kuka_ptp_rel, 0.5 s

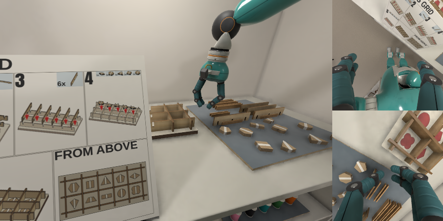R joints 90 110 -101 120 92 -56 22, 349 -459 103, 10 1 -100, 99 9 10, 14, tips 0 -16 146, 12 15 147, -12 15 146. L joints 119 65 -52 107 -54 116 -8, 339 154 454, 0 0 -100, 0 -100 0, 126, tips 0 75 145, 12 -74 147, -12 -74 147. Torso joints 464. Base. Head -46 25. Camera 171 -66 264, 63 -65 -42, -72 -70 0

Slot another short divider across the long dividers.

R: PTP_REL {A1 -2.68, A2 6.04, A3 -0.41, A4 0.37, A5 -0.21, A6 0.67, A7 13.32}
R: GRIP(13.2)
R: SET_middle({middle_x 0.0, middle_y -1.6, middle_z 0.0})
